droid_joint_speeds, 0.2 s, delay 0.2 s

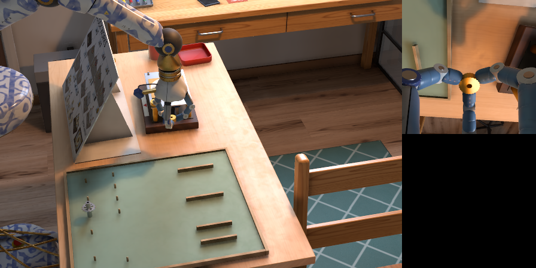R joints 21 54 12 74 -12 54 -75, 615 -144 100, 0 0 -100, 39 92 0, 18, tips 0 -18 132, 17 8 132, -13 8 132. Torso joints 582. Base. Camera 427 -1663 1183, 14 79 -59, 98 -19 -2

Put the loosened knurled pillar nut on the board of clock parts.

[-0.03, 0.09, -0.48, 0.05, 0.45, -0.14, 1.52, 0.97, 0.000, 0.000, 0.000, 0.000, 0.000, 0.000, 0.000, 0.000, 0.000, 0.000, 0.000, 0.000, 0.00]
